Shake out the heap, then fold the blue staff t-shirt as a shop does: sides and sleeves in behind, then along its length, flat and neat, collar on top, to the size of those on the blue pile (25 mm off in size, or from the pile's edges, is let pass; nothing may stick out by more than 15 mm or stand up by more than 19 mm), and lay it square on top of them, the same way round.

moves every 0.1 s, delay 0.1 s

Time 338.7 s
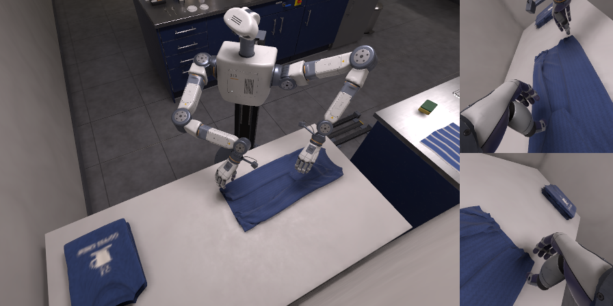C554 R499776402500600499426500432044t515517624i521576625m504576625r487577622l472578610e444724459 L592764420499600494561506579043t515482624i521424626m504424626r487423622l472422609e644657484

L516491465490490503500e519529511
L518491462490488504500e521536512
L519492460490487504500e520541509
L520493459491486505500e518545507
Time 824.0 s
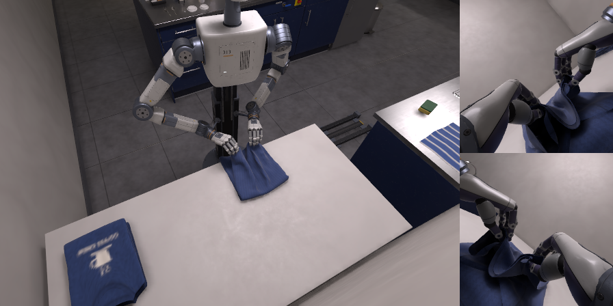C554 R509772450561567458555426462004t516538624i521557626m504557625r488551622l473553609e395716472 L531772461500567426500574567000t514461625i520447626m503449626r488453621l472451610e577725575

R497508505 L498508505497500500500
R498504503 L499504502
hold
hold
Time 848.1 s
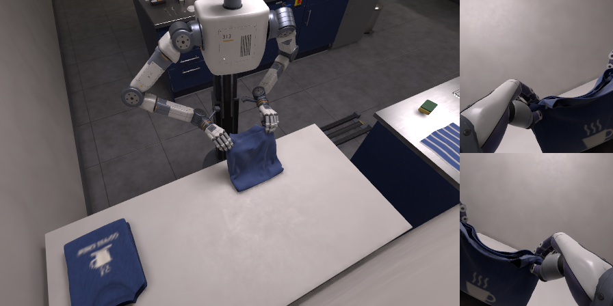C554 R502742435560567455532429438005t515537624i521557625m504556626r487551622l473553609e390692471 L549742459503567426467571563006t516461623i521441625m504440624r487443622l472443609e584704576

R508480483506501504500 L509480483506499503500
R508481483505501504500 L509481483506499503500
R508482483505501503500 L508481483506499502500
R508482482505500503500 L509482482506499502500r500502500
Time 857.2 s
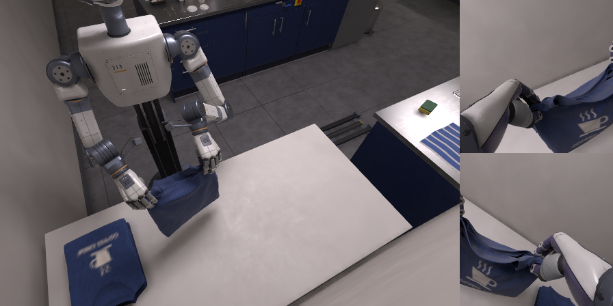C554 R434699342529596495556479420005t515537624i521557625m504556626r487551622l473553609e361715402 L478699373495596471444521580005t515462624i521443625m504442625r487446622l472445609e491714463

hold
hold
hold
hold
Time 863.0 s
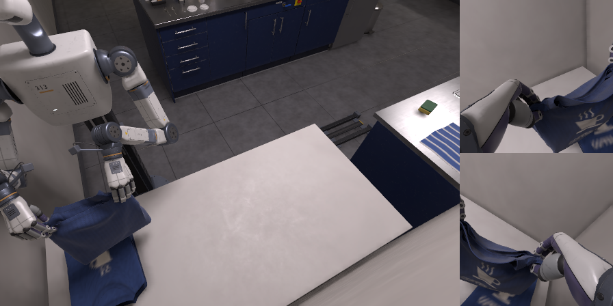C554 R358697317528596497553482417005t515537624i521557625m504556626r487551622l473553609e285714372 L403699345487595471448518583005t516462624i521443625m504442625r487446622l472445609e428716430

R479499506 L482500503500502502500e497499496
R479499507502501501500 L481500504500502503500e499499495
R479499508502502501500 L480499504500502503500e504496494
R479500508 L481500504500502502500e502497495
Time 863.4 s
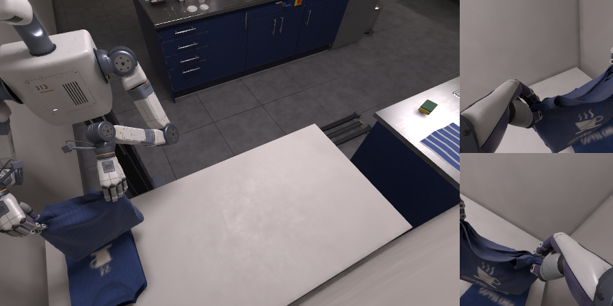C554 R349696319528596498551484415005t515537624i521557625m504556626r487551622l473553609e279714376 L395699346483594471449516584005t516462624i521443625m504442625r487446622l472445609e429715428

R480500508501501500500 L482500505500502502500e497500497
R481500508502501500500 L482500506500502502500e499499496
R482499509502501500500 L483500506500502502500e504497494
R482500509501502501500 L484500505500502503500e502498495
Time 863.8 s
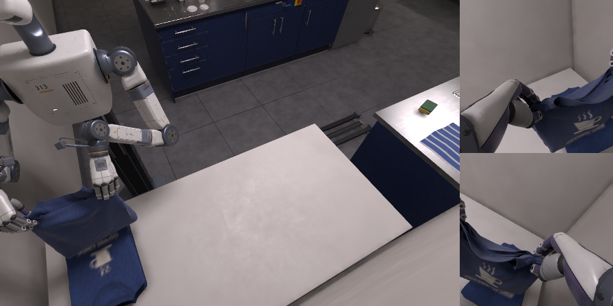C554 R341696323528596500549485414005t515537624i521557625m504556626r487551622l473553609e273714380 L387699348480594471451515586005t516462624i521443625m504442625r487446622l472445609e429714427

R482500509502502501500 L485501505500502503500e498500497
R483501509503502500500 L484501506501503503500e500498497
R483502510504502499500 L485502506501503504500e506496497
R484503510504503500500 L486503507502503505500e504498500
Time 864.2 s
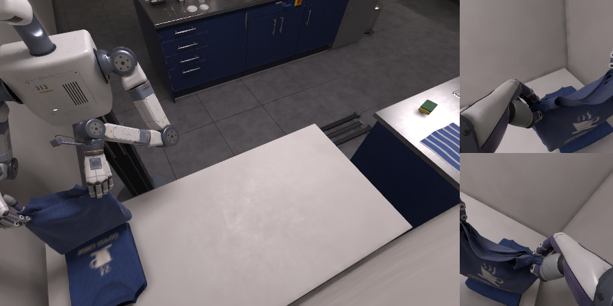C554 R334697326528596502547488413005t515537624i521557625m504556626r487551622l473553609e269714384 L381699350475593473453513587005t516462624i521443625m504442625r487446622l472445609e429714425

R485504511504503500500 L487505507502503505500e500502504
R487505510503502500500 L488507507502503505500
R487506510503502500500 L489508507501503504500
R487505510503502500500 L489507507501503504500
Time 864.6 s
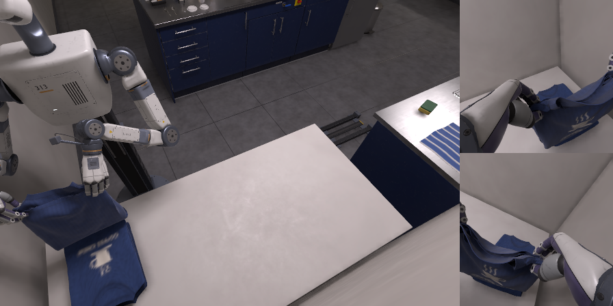C554 R328698330528596505544492410005t515537624i521557625m504556626r487551622l473553609e265715389 L376702353468592476456508589005t516462624i521443625m504442625r487446622l472445609e430714426

R488505510503502500500 L490507506501503504500
R490505509503502500500 L491507506501502504500
R492505508503502500500 L492506505501502503500
R493504507 L493505505501502502500
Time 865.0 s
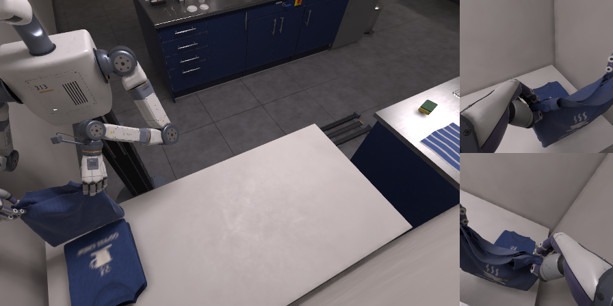C554 R323700334529595508541495409005t515537624i521557625m504556626r487551622l473553609e262715395 L371704355462590478458505591005t516462624i521443625m504442625r487446622l472445609e429715430

R496502504
hold
L500500500
R500500500
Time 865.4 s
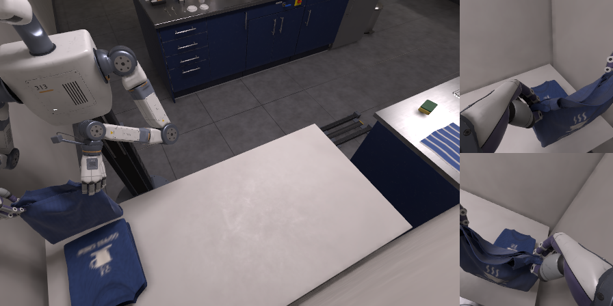C554 R322701336529595509540496409005t515537624i521557625m504556626r487551622l473553609e261715398 L370705356461590479460504592005t516462624i521443625m504442625r487446622l472445609e428716431

hold
hold
hold
hold
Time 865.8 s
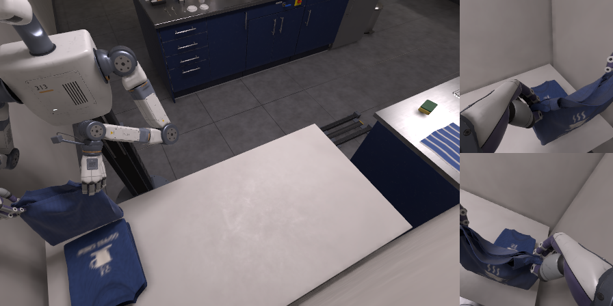C554 R322701336529595509540496409005t515537624i521557625m504556626r487551622l473553609e261715398 L370705356461590479460504592005t516462624i521443625m504442625r487446622l472445609e428716431

hold
hold
hold
hold
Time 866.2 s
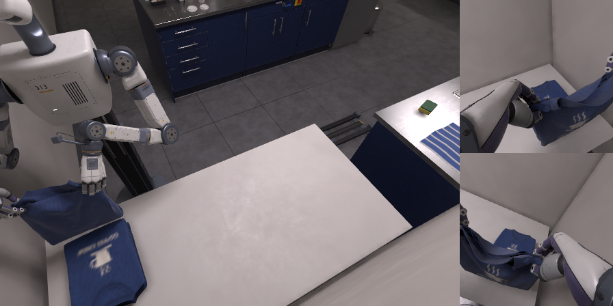C554 R322701336529595509540496409005t515537624i521557625m504556626r487551622l473553609e261715398 L370705356461590479460504592005t516462624i521443625m504442625r487446622l472445609e428716431

hold
hold
R500504499 L501503500
R501508499501501501500 L501506500
R502510499 L502509499501500500500
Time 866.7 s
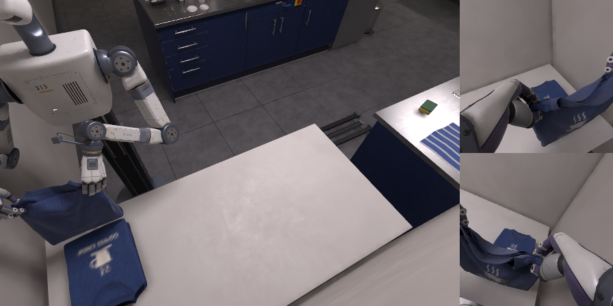C554 R322702335529595509540496409005t515537624i521557625m504556626r487551622l473553609e261715399 L370706356461590479460504592005t516462624i521443625m504442625r487446622l472445609e428716432

R503510499 L502510498
R503510498501500501500 L503510498501500500500
R503509496 L503509497501500500500
R503507493500500502500 L503507495501500499500
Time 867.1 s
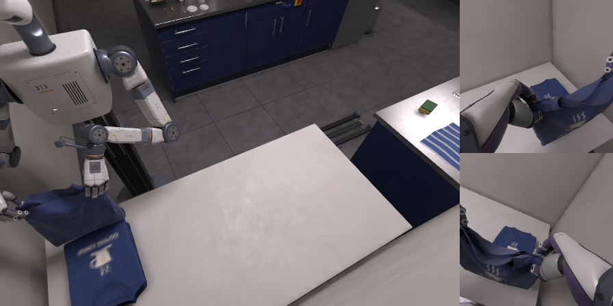C554 R323706335527596510540498408005t515537624i521557625m504556626r487551622l473553609e262716401 L371710356461590481460502592005t516462624i521443625m504442625r487446622l472445609e429717434

R505506492500499502500 L503506493502499499500
R506505489500499502500 L504506491502499499500
R507505487500499502500 L506505489501499499500
R508505485499499502500 L507505488501499498500
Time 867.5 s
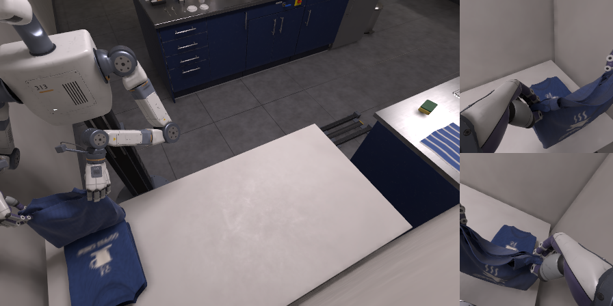C554 R325709331525596511541500409005t515537624i521557625m504556626r487551622l473553609e263716398 L372713353462591482459501591005t516462624i521443625m504442625r487446622l472445609e429716434

R508505485499499502500 L507505487502498498500
R508505485500499502500 L506505487502498498500
R508506485501499503500 L506505487
R507507485501498503500 L506507487502499499500e504496491
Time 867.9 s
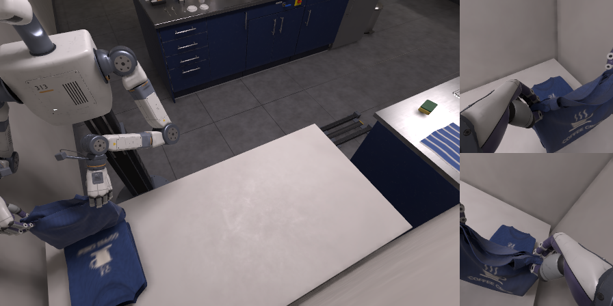C554 R328711325522597511542501409005t515537624i521557625m504556626r487551622l473553609e265715392 L375715348465592484457500590005t516462624i521443625m504442625r487446622l472445609e429716431

R507507485 L507507487503499499500e503496491
R508507485501499502500 L507507487503499499500e501497491
R508507486501499503500 L506507487503498499500
R507508486501498503500 L506508488502498499500
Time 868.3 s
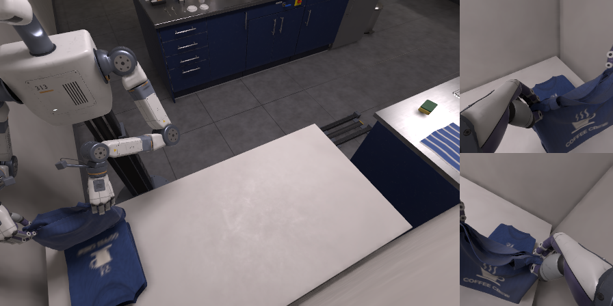C554 R331714319518598512544503410005t515537624i521557625m504556626r487551622l473553609e267715386 L378718343466593487456497590005t516462624i521443625m504442625r487446622l472445609e430714427

R507508486 L506508488502499499500
R507508486500499502500 L506508488503499499500
R507508487501499502500 L505507488503499499500
R507508487501499502500 L505508489502499499500
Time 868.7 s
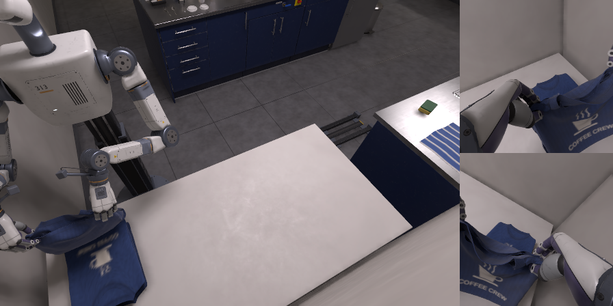C554 R334718314514598514546506411005t515537624i521557625m504556626r487551622l473553609e270714381 L380721338468594490454494589005t516462624i521443625m504442625r487446622l472445609e430713425

R507508487501499502500 L505508489502499499500
R506508487501499502500 L505508490502499499500
R506509488501499502500 L505508490502499499500
R506509489501499502500 L505508491502499499500
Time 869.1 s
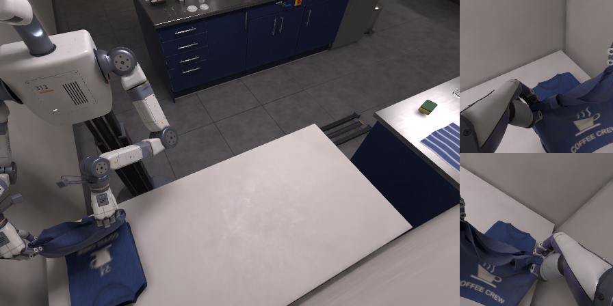C554 R337721308511598516547509412005t515537624i521557625m504556626r487551622l473553609e273713377 L383725333469595492453492588005t516462624i521443625m504442625r487446622l472445609e429712422

R505508490 L504507491502499500500
R505507490500499501500 L504507491502499500500
R504507491500499501500 L504507492
R504508492501499502500 L504507493502499499500
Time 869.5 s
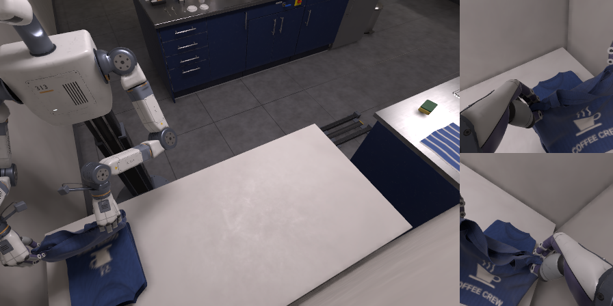C554 R339724304509598517548510413005t515537624i521557625m504556626r487551622l473553609e276712374 L384728330470595494452490587005t516462624i521443625m504442625r487446622l472445609e428712420

R504507493 L503507494
R504506493 L503506494
R503505494500500501500 L503505495501500500500
hold
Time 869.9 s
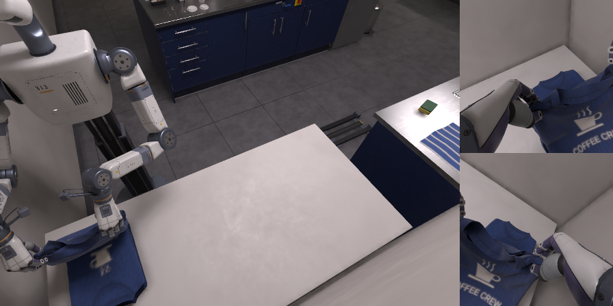C554 R340727301507598518548512413005t515537624i521557625m504556626r487551622l473553609e278712372 L386731327470595496451488586005t516462624i521443625m504442625r487446622l472445609e428711419

R501501499
hold
hold
hold
hold
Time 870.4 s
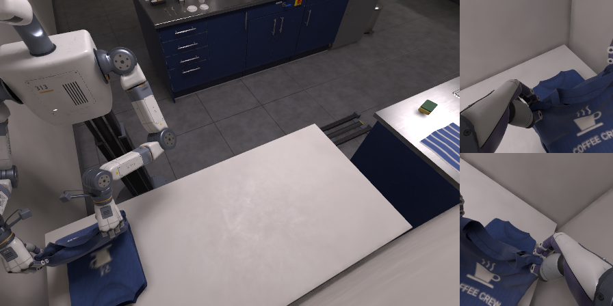C554 R341728301507598518548512413005t515537624i521557625m504556626r487551622l473553609e278712371 L386731327470595497451488586005t516462624i521443625m504442625r487446622l472445609e428711418

hold
hold
L500500500
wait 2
L500500500
R500500499501499500500 L501501499
R502502496 L502503497501500500500
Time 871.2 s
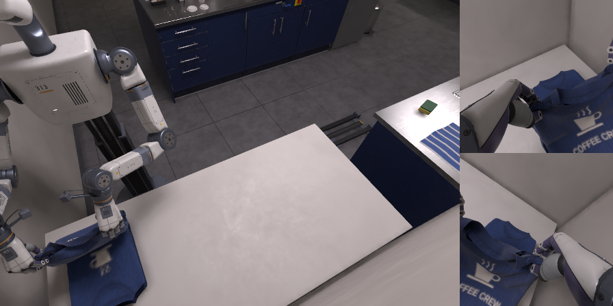C554 R341728301507598518548512413005t515537624i521557625m504556626r487551622l473553609e278712371 L386731327470595496451488586005t516462624i521443625m504442625r487446622l472445609e428711418

R504505493 L503505494
R505507491501499501500 L504506491502499500500
R506507490 L505507490
R506508488501499501500 L505508490502499500500
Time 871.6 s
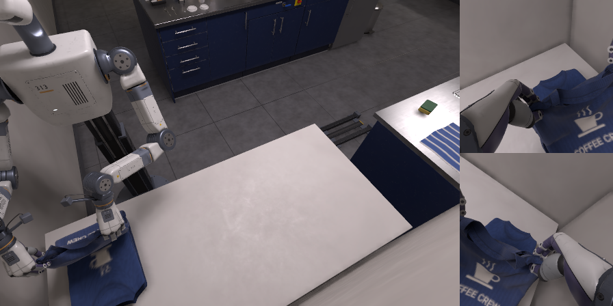C554 R342730298506598519550514414005t515537624i521557625m504556626r487551622l473553609e280711370 L387733324470595498450486586005t516462624i521443625m504442625r487446622l472445609e428710417

R506510488501499501500 L506510490502499500500
R507510488501499501500 L506511489502499500500
R507511488501499501500 L506511488502499499500
R507512487502499501500 L506511488502499500500e500494491
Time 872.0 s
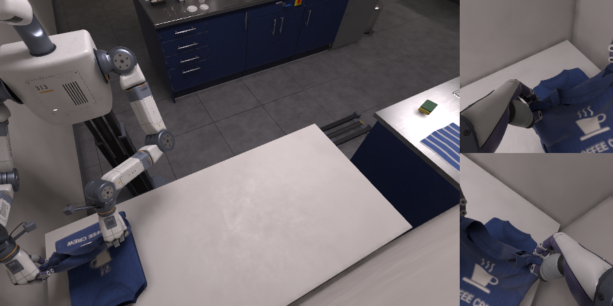C554 R345734294504598521551516415005t515537624i521557625m504556626r487551622l473553609e283710366 L390737320470595501450484585005t516462624i521443625m504442625r487446622l472445609e427709414

R507512487502499501500 L506511488502499500500
R507512487502499502500 L507513488503500500500
R507513487502500502500 L506513488503500500500
R507513487502500502500 L507513489503500501500
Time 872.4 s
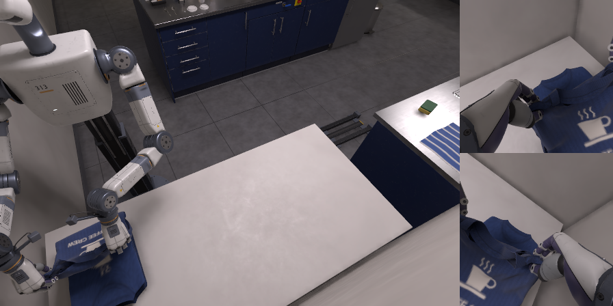C554 R348739288501597524552520417005t515537624i521557625m504556626r487551622l473553609e288708362 L392742315470595504449481584005t516462624i521443625m504442625r487446622l472445609e426707411

R507513489502500501500 L506512490502500501500
R506512489501500501500 L506511490502500501500
R505512490501500502500 L505511491502500500500
R505511491501500502500 L504510492502500500500
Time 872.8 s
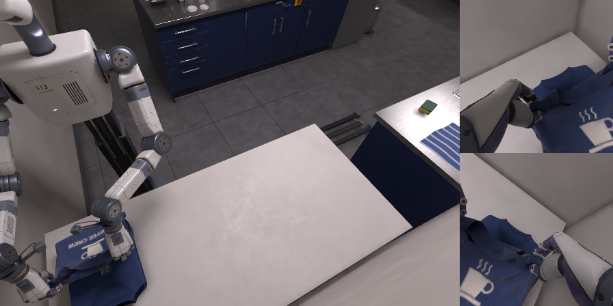C554 R350744284500596527551523417005t515537624i521557625m504556626r487551622l473553609e293705359 L395747311469595507449477583005t516462624i521443625m504442625r487446622l472445609e425705407

R504510493502500501500 L504509492502500500500
R503509493 L503508493
R503507495501500501500 L503506495501500500500
R502504497
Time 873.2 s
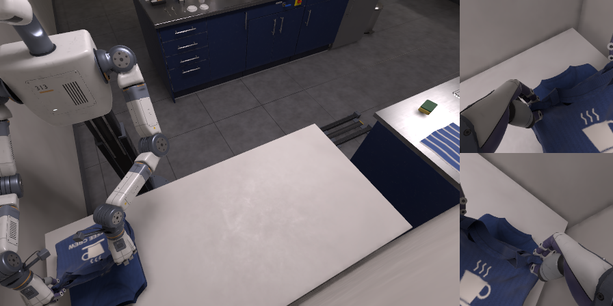C554 R352748281498596529551526418005t515537624i521557625m504556626r487551622l473553609e296703356 L396751309469594510450475583005t516462624i521443625m504442625r487446622l472445609e423704404

L501501499
hold
hold
hold
hold
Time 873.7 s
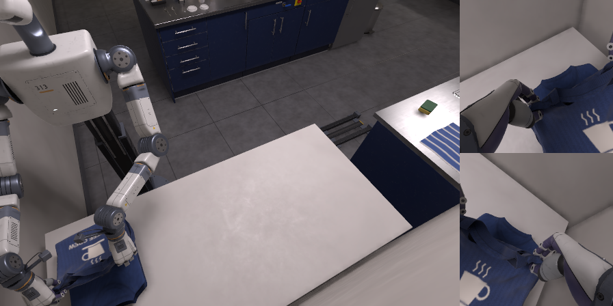C554 R352749280497596529551526418005t515537624i521557625m504556626r487551622l473553609e298703355 L396751308469594510450474582005t516462624i521443625m504442625r487446622l472445609e423703404

L500499500
R500499500
Re501505500 Le502503499
hold
Re500509499 Le502507498
Re499509498 Le502509498
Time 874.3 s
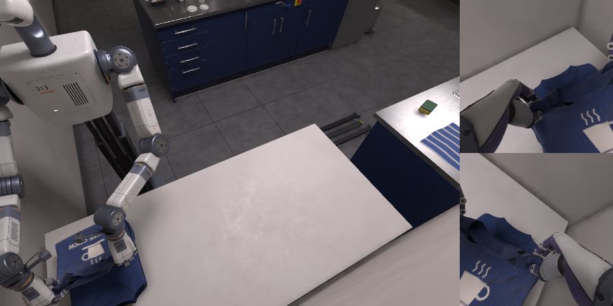C554 R352749280498596529551526418005t515537624i521557625m504556626r487551622l473553609e298704355 L396751308469594510449474582005t516462624i521443625m504442625r487446622l472445609e424704404

Re499512498 Le502512498
Re499512497 Le502511497
R500499500e499513497 L500499500e503513497
Re499514496 Le503514496
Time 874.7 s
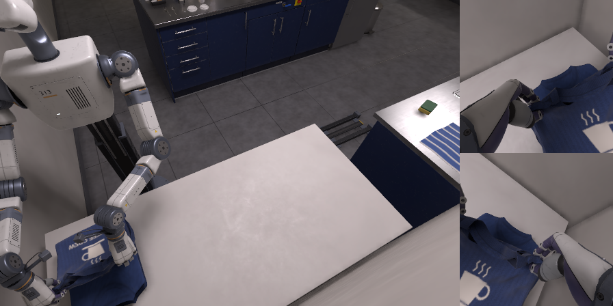C554 R352749280497596529550526418005t515537624i521557625m504556626r487551622l473553609e297708355 L396751308469594510449475582005t516462624i521443625m504442625r487446622l472445609e424708403

Re499515496 Le503515496
Re499516495 Le503515495
Re500517495 Le503516495
Re500517494 Le502516494
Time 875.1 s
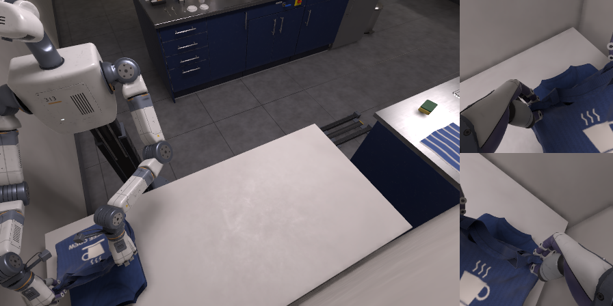C554 R352749280498596529551526418005t515537624i521557625m504556626r487551622l473553609e297714353 L396751308469594510449475582005t516462624i521443625m504442625r487446622l472445609e426714402

Re500516494 L500499500501500501500e502516494
Re500516494 Le502516494
Re501516494 Le502516494
Re501516494 Le502516494
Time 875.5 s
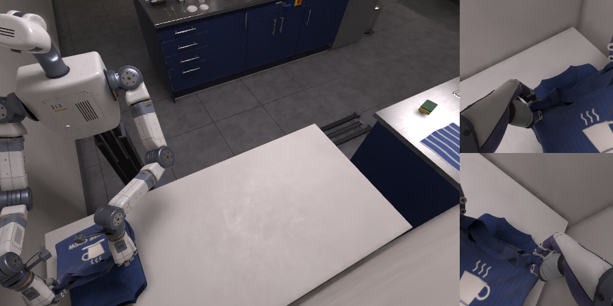C554 R352749281498596529551526418005t515537624i521557625m504556626r487551622l473553609e297721351 L396751308468594510449474582005t516462624i521443625m504442625r487446622l472445609e427721400

Re502516493 Le502516494
Re502515493 Le501516493
Re502515493 Le501515493
Re502514493 Le501514493
